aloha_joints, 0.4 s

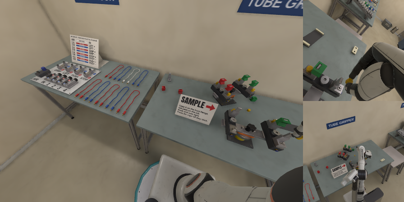R joints 34 -10 110 -54 73 48, 404 -344 229, 1 1 -100, -1 -100 -1, 3, tips 22 48 176, 23 81 178, 9 64 90, -15 60 80, -31 59 73. Torso joints 400. Base. Camera 12 185 643, 61 25 -76, 38 -93 0
[0.587, -0.181, 1.927, -0.944, 1.280, 0.834, 0.03, 0.022, 0.048, 0.176, 0.023, 0.081, 0.178, 0.009, 0.064, 0.090, -0.015, 0.060, 0.080, -0.031, 0.059, 0.073, 0.400, 0.000, 0.000, 0.000]

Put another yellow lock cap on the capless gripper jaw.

[0.583, -0.167, 2.018, -0.958, 1.180, 0.946, 0.00, 0.024, 0.062, 0.172, 0.025, 0.070, 0.174, 0.009, 0.064, 0.090, -0.015, 0.060, 0.079, -0.030, 0.059, 0.073, 0.400, 0.000, 0.000, 0.000]
